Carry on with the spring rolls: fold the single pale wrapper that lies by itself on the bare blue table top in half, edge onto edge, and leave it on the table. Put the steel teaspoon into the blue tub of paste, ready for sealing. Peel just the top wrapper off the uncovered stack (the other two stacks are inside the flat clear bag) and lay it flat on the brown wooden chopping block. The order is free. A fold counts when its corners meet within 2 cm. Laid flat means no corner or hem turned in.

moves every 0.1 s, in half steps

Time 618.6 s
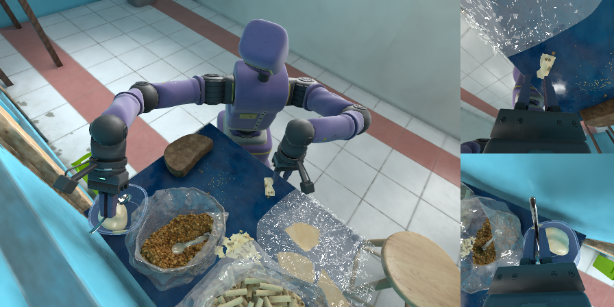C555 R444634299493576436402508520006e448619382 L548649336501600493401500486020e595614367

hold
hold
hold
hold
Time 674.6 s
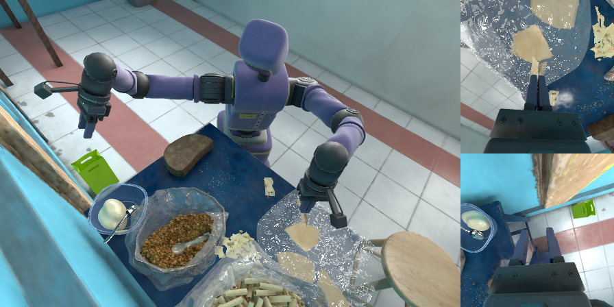C555 R413630353458585467438500579030e436630407 L560644311501598479400500498001e590616365

hold
hold
hold
hold
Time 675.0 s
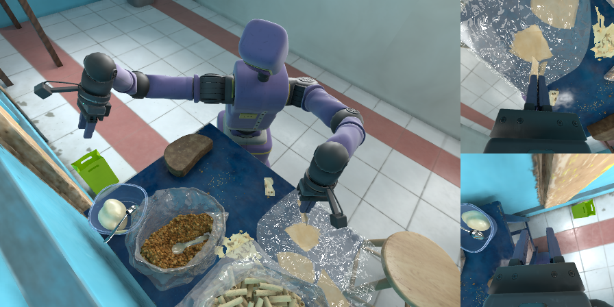C555 R413630353458585467438500579030e436630407 L560644311501598479400500498001e590616365

hold
hold
hold
hold
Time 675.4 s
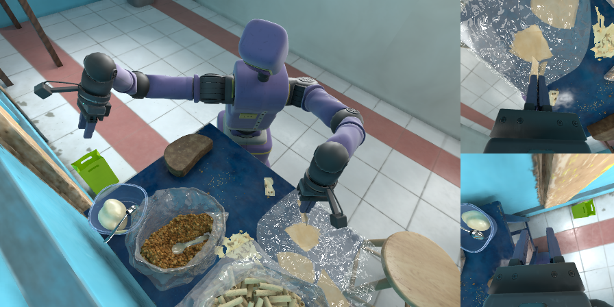C555 R413630353458585467438500579030e436630407 L560644311501598479400500498001e590616365

hold
hold
hold
hold
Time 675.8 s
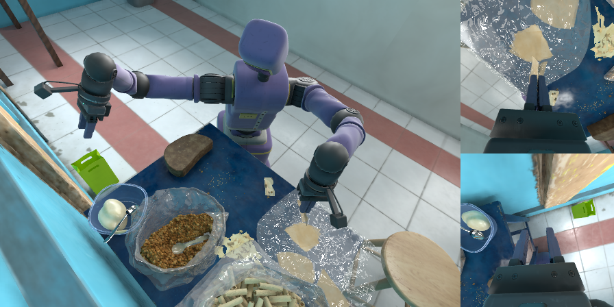C555 R413630353458585467438500579030e436630407 L560644311501598479400500498001e590616365

hold
hold
hold
hold
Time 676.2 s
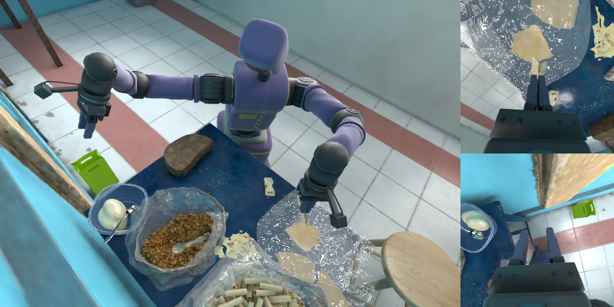C555 R413630353458585467438500579030e436630407 L560644311501598479400500498001e590616365

hold
hold
hold
hold
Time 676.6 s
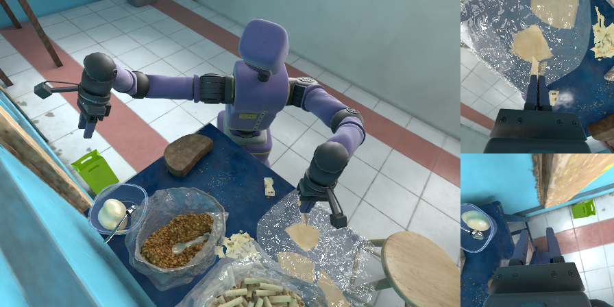C555 R413630353458585467438500579030e436630407 L560644311501598479400500498001e590616365

hold
hold
hold
hold
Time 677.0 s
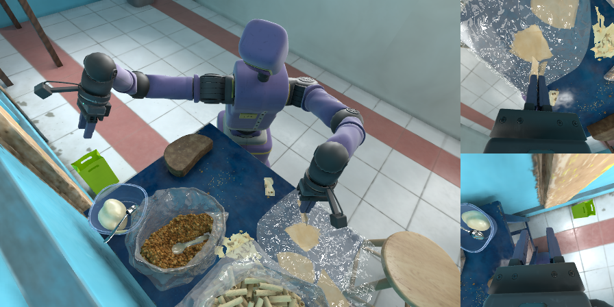C555 R413630353458585467438500579030e436630407 L560644311501598479400500498001e590616365

hold
hold
hold
hold
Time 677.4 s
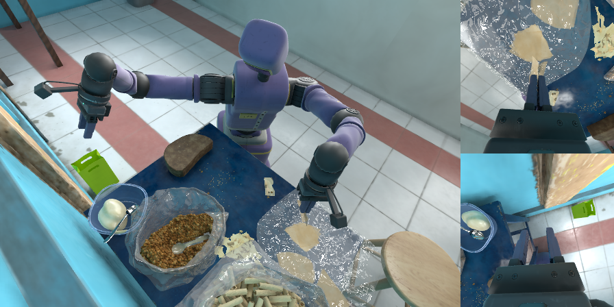C555 R413630353458585467438500579030e436630407 L560644311501598479400500498001e590616365

L499498504
L487498510500506500500
L473496520499514502500e493496500
L456496529499524502500e490492500
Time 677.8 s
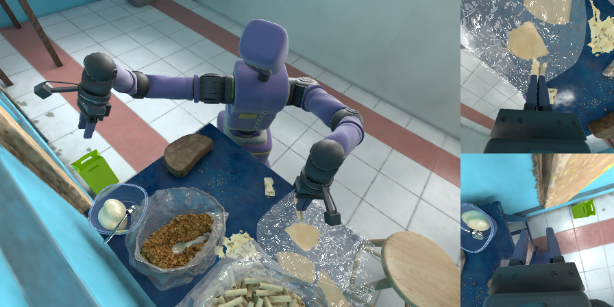C555 R413630353458585467438500579030e436630407 L557643312500598479400500503001e590615365

L441494536497530500500
L433494540497534500500
L430494540496534502500
L429494542498534503500
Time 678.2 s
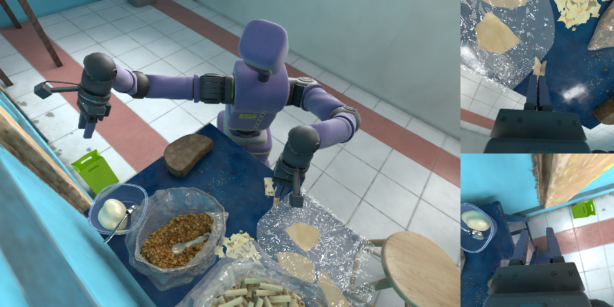C555 R413630353458585467438500579030e436630407 L542642320494597477404501528001e587614365

L429494542498536503500
L430496540498536503500
L430498540498536503500
L430502540496536502500
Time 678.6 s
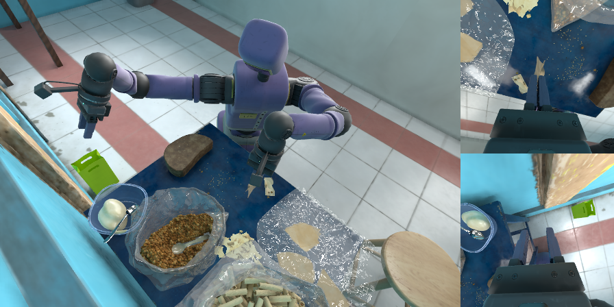C555 R413630353458585467438500579030e436630407 L526642329486597478415500552001e580614364

L431504539496534505500
L433504537496534505500e460502500
L433506537496536505500e454502501
L433508537496536505500e456508502
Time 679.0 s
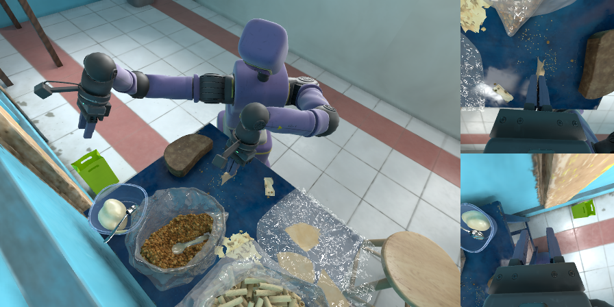C555 R413630353458585467438500579030e436630407 L510643337478596480432500573001e571614364

L434508538496534505500
L435506541496534505500
L438508543496532505500
L446510552499528504500
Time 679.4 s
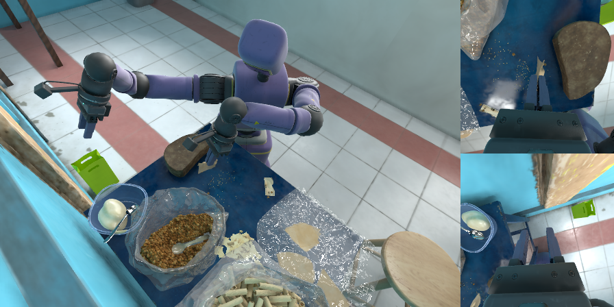C555 R413630353458585467438500579030e436630407 L495645345471594484453501588001e561616365

L456512559500526503500
L463510560499520502500
L471510556499514502500
L476508549500508500500
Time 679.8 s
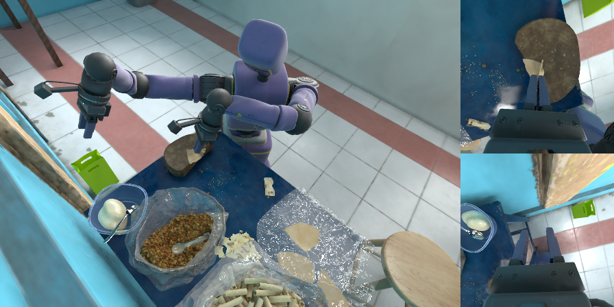C555 R413630353458585467438500579030e436630407 L486648358468594488467501594001e555617367

L478506543502504501500
L480504540
L483506537
L491510526
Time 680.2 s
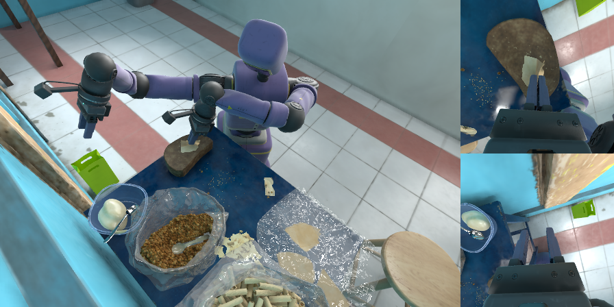C555 R413630353458585467438500579030e436630407 L481649366468594489469500595001e551617369

L498512513
L501512506
L500510503
L500508503
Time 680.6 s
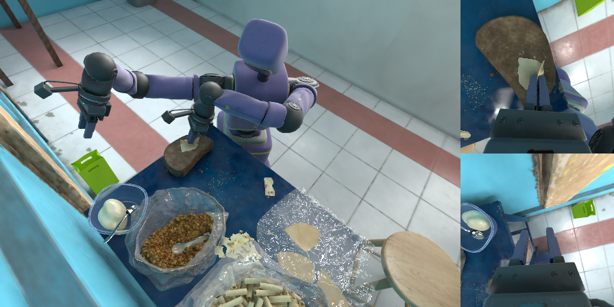C555 R414630353458585467438500579030e436630407 L480651368467594489469500595001e550618369

hold
hold
hold
hold
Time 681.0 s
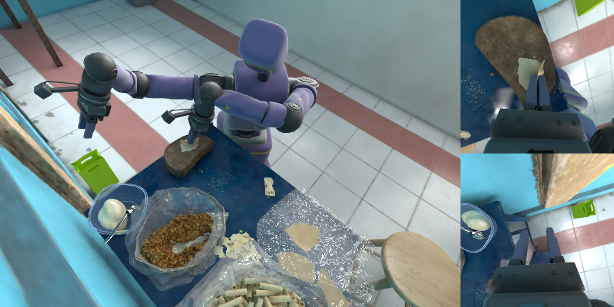C555 R413630353458585467438500579030e436630407 L480651368467594489469500595001e550618369

hold
hold
hold
hold
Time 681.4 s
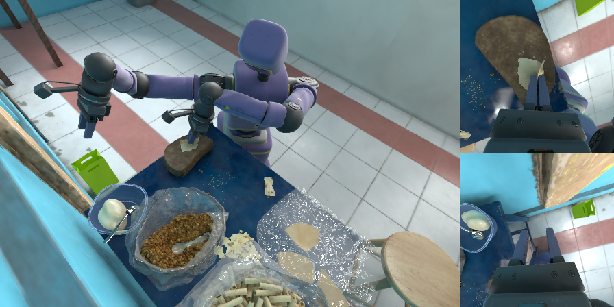C555 R413630353458585467438500579030e436630407 L480651368467594489469500595001e550618369

hold
hold
hold
hold
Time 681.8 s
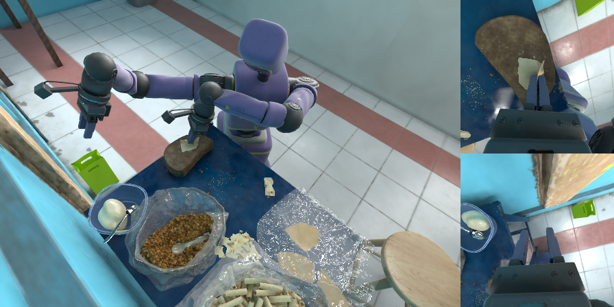C555 R413630353458585467438500579030e436630407 L480651368467594489469500595001e550618369

hold
hold
hold
hold
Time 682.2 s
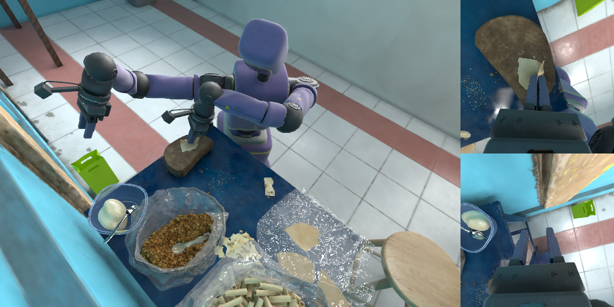C555 R413630353458585467438500579030e436630407 L480651368468594489469500595001e550618369

hold
hold
hold
hold
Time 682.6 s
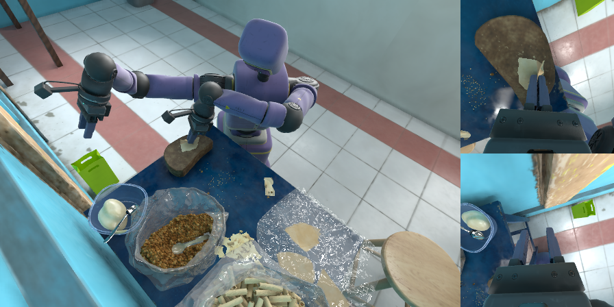C555 R413630353458585467438500579030e436630407 L480651368468594489469500595001e550618369

hold
hold
hold
hold
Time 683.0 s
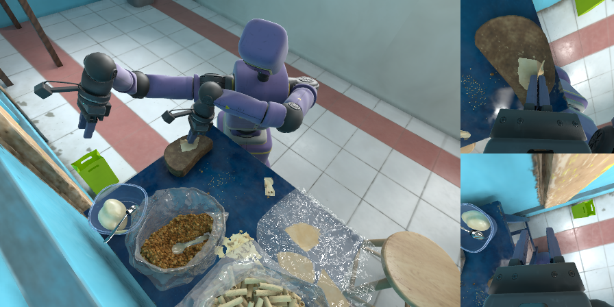C555 R413630353458585467438500579030e436630407 L480651368468594489469500595001e550618369

hold
hold
hold
hold
